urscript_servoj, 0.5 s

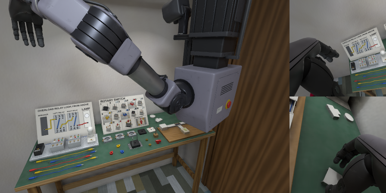R joints 5 51 70 85 -64 -66, 428 -561 40, 0 1 -100, 76 65 1, 46, tips 15 16 125, 23 77 125, 5 77 125, -11 40 66, -27 37 60. L joints 12 129 59 -45 86 156, 371 564 739, 0 0 -100, -100 0 0, 96, tips 15 12 123, 26 -105 124, 5 -106 125, -16 -106 122, -40 -102 103. Torso joints 697. Base. Camera -294 642 746, 70 -62 -35, -66 -75 1
servoj([0.0887, 0.8909, 1.2269, 1.4922, -1.1216, -1.1515]) # right
rq_move(133) # right
set_thumb([0.015, 0.016, 0.125]) # right
set_index([0.023, 0.077, 0.125]) # right
set_middle([0.005, 0.077, 0.125]) # right
set_ring([-0.011, 0.040, 0.066]) # right
set_little([-0.027, 0.037, 0.060]) # right
servoj([0.2053, 2.2433, 1.0321, -0.7895, 1.4940, 2.7269]) # left
rq_move(0) # left
set_thumb([0.015, 0.012, 0.123]) # left
set_index([0.026, -0.105, 0.124]) # left
set_middle([0.005, -0.106, 0.125]) # left
set_ring([-0.016, -0.106, 0.122]) # left
set_little([-0.040, -0.102, 0.103]) # left
set_torso([0.697])
set_base([0.000, 0.000, 0.0000])

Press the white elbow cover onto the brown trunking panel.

servoj([0.0985, 0.8750, 1.2110, 1.4734, -1.1214, -1.1631]) # right
rq_move(134) # right
set_ring([-0.011, 0.040, 0.067]) # right
set_base([0.000, 0.000, -0.0005])
